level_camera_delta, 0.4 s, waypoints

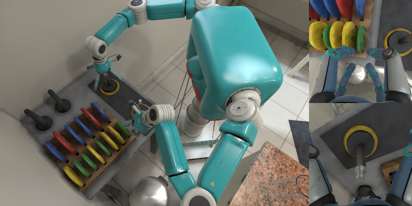R -241 816 594, -1 100 0, -38 0 -92, 126, tips 0 -102 102, 99 0 105, 0 99 106, -101 0 103. L -75 763 299, -52 84 15, -6 -21 98, 35, tips 0 24 123, 24 0 123, 0 -24 123, -24 0 123. Base. Camera 1670, 2 88 47, 100 -2 0

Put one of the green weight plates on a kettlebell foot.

R500494501500500500500t500508507i493500505m500494505r511500508 L497507501500500500501t500500499i500500500m500500500r500500500 B500500500
